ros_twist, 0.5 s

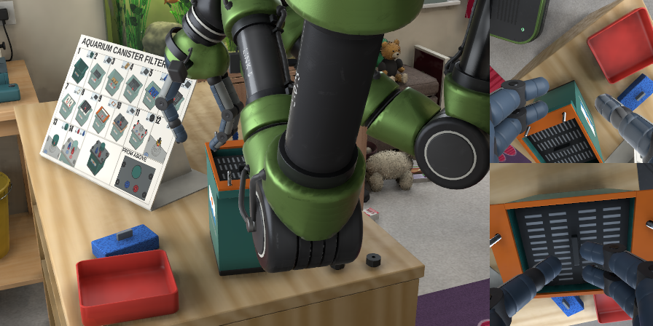R 485 -262 232, 0 0 -100, -68 74 0, 16, tips 0 -17 145, 12 16 146, -12 16 146. L 454 -63 296, 0 0 -100, 98 21 0, 40, tips 0 30 146, 12 -28 146, -12 -28 147. Base. Camera -134 695 672, 51 -76 -40, -83 -55 -2

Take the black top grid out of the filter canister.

right_twist: {linear: {x: 0.009, y: 0.016, z: -0.087}, angular: {x: 0.00, y: 0.00, z: 0.00}}
right_gripper: {position: 0.018}
right_thumb: {thumb_x: 0.000, thumb_y: 0.000, thumb_z: 0.000}
right_index: {index_x: 0.000, index_y: 0.000, index_z: 0.000}
right_middle: {middle_x: 0.000, middle_y: 0.000, middle_z: 0.000}
left_twist: {linear: {x: 0.000, y: 0.000, z: 0.000}, angular: {x: 0.00, y: 0.00, z: 0.00}}
left_gripper: {position: 0.041}
left_thumb: {thumb_x: 0.000, thumb_y: 0.000, thumb_z: 0.000}
left_index: {index_x: 0.000, index_y: 0.000, index_z: 0.000}
left_middle: {middle_x: 0.000, middle_y: 0.000, middle_z: 0.000}
cmd_vel: {linear: {x: 0.000, y: 0.000}, angular: {z: 0.000}}
